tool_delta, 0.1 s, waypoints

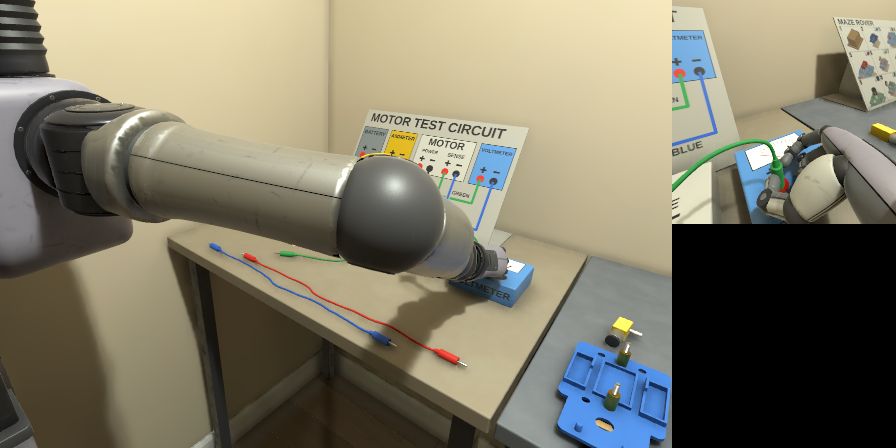R 265 352 653, 3 59 81, 100 -4 -1, 7, tips 18 24 90, 16 50 91, 6 37 53, -8 36 47. Base. Camera 404, 1 39 92, 100 -1 0

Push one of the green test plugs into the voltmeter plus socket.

R495498468500500500507t497497500i498508500m500498506r500499504 B500501500
